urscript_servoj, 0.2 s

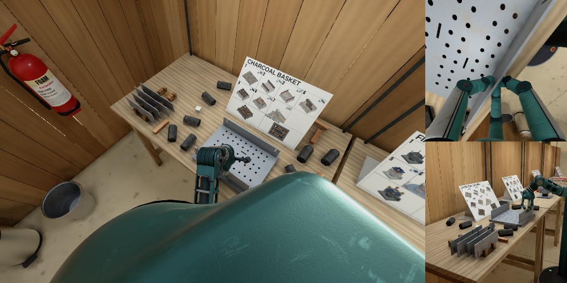R joints 47 -2 119 -22 -82 -150, 276 -278 80, 0 -3 -100, -16 99 -3, 0, tips 0 -11 153, 5 3 151, -6 3 151. Torso joints 786. Base. Camera 81 -47 805, 38 -35 -86, -67 -74 0
servoj([0.8286, -0.0311, 2.0825, -0.3843, -1.4242, -2.6267])
rq_move(255)
set_thumb([0.000, -0.011, 0.153])
set_index([0.005, 0.003, 0.151])
set_middle([-0.006, 0.003, 0.151])
set_torso([0.786])
set_base([0.000, 0.000, 0.0000])

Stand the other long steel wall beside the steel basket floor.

servoj([0.8281, -0.0338, 2.0770, -0.3857, -1.4149, -2.6225])
rq_move(215)
set_thumb([0.000, 0.014, 0.137])
set_index([-0.021, -0.012, 0.129])
set_middle([0.020, -0.012, 0.129])
set_base([0.000, 0.000, 0.0002])
